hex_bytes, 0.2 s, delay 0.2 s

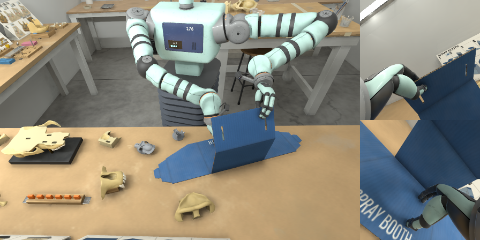R 125 640 522, 0 100 1, 23 1 -97, 54, tips 12 7 105, 18 74 105, 4 73 105. L 239 438 494, -28 74 -62, -20 58 79, 0, tips 17 -38 102, 15 -47 105, 5 -47 105. Base. Camera 655, -3 67 74, 100 4 0

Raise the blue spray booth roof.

8008008008008008004E28008008008008008008008008008038077FA800800800FFF800800800800800800800800800800800800
